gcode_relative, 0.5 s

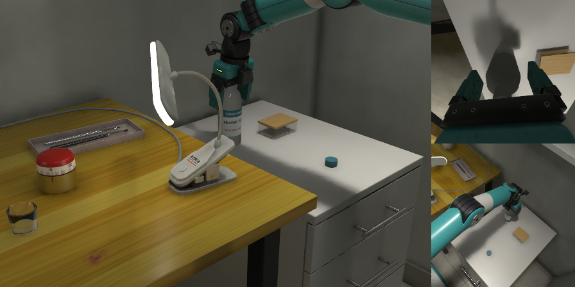R 887 -70 121, 14 0 -99, 5 -100 0, 86. Camera -65 829 588, 68 -61 -41, -67 -75 0

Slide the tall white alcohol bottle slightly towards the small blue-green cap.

G91 G1 X1.0 Y0.4 Z-1.1 A0.0 B0.1 C0.0 S20.7
